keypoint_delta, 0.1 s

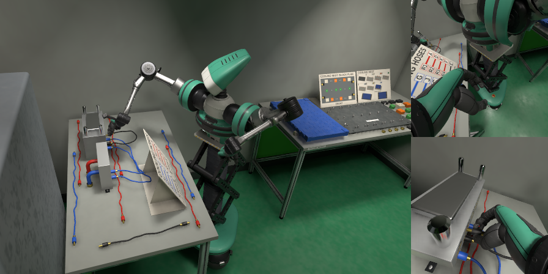R -519 1109 1616, -38 92 -5, -27 -6 96, 12, tips 15 32 124, 24 57 126, 7 60 125, -10 43 56, -22 42 51. L 213 950 1207, 38 92 13, 50 -9 -86, 29, tips 15 -25 124, 24 -69 125, 7 -68 125, -10 -40 66, -21 -39 60. Base. Camera 2093, 4 56 83, 100 -8 0

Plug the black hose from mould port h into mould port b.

R512500504496500510502501488t503519494i498491497m499491496r500500500l500500500 L499500500503500496499500503t500500500i500500500m500499500r500500500l500499499
